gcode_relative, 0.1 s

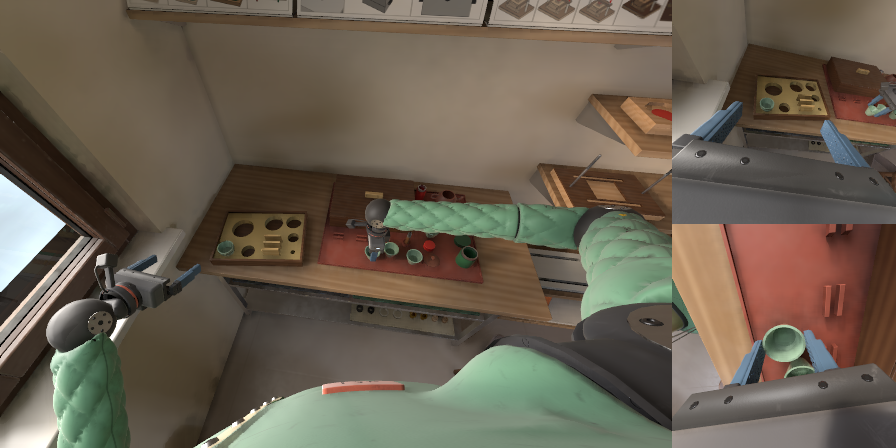R 599 -260 48, 1 0 -100, 97 -24 1, 55. L 532 295 287, 78 -37 -50, -43 -90 0, 110. Base. Head -13 52. Camera 131 -19 865, 60 -14 -79, -22 -97 0

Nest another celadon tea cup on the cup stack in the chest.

T1 G91 G1 X0.0 Y-0.3 Z1.2 A0.0 B0.0 C0.0 S51.2
